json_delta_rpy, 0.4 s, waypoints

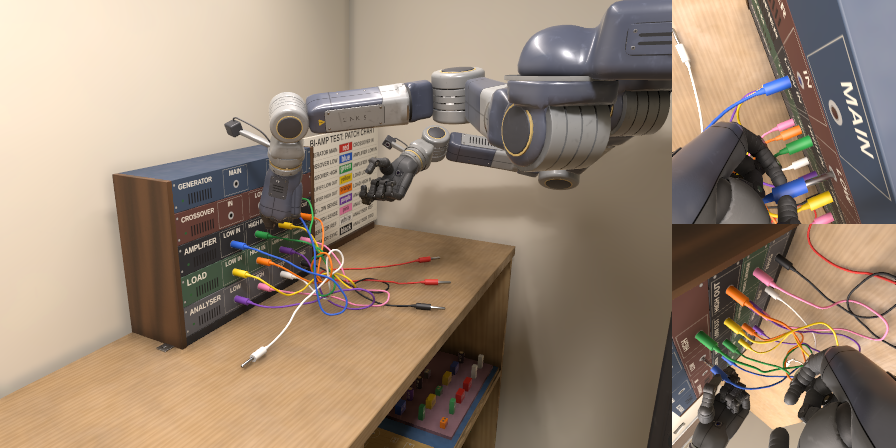R 540 -17 1072, 3 97 25, 18 24 -95, 12, tips 17 28 107, 17 66 108, 7 44 74, -10 41 66, -21 39 59. L 620 160 1028, 49 -71 -51, 8 -54 84, 2, tips 19 -34 106, 18 -57 107, 7 -45 63, -10 -43 56, -22 -42 51. Base. Camera -133 907 1311, 61 -74 -28, -78 -63 -1

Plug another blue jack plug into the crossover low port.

{"right": {"position": {"x": 0.0, "y": -0.2, "z": 0.0}, "thumb": {"thumb_x": 0.0, "thumb_y": -0.5, "thumb_z": -0.5}, "index": {"index_x": -0.1, "index_y": -0.1, "index_z": -0.1}, "middle": {"middle_x": 0.0, "middle_y": -0.1, "middle_z": -0.5}, "ring": {"ring_x": 0.0, "ring_y": 0.1, "ring_z": 0.0}, "little": {"little_x": 0.3, "little_y": -0.1, "little_z": 0.0}}, "left": {"position": {"x": 7.1, "y": -0.2, "z": 0.3}, "rotation": {"roll": 0.2, "pitch": -1.7, "yaw": 2.8}, "grip": 0.00, "thumb": {"thumb_x": 0.8, "thumb_y": -7.1, "thumb_z": -3.0}, "index": {"index_x": 1.0, "index_y": 6.9, "index_z": -3.9}, "middle": {"middle_x": 0.0, "middle_y": 0.2, "middle_z": -0.7}, "ring": {"ring_x": -0.1, "ring_y": -0.3, "ring_z": -0.4}, "little": {"little_x": 0.4, "little_y": 0.0, "little_z": 0.1}}}
